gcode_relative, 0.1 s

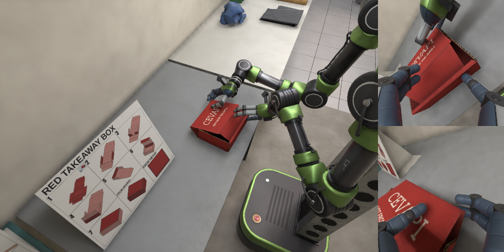R 563 -61 52, 56 59 -58, 51 -80 -33, 48, tips 0 -33 130, 12 32 131, -12 33 131. L 389 -20 90, 76 -2 -65, -56 -53 -64, 80, tips 0 49 146, 12 -48 146, -12 -48 147. Base. Camera 305 713 847, 28 -58 -76, -90 -43 0

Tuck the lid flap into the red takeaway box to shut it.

T1 G91 G1 X-3.0 Y1.1 Z2.0 A0.2 B-0.2 C1.5 S45.9
T1 M100 (thumb) 0.0 -0.8 -1.0
T2 G91 G1 X0.0 Y0.8 Z0.0 A0.1 B-0.1 C0.2 S79.5
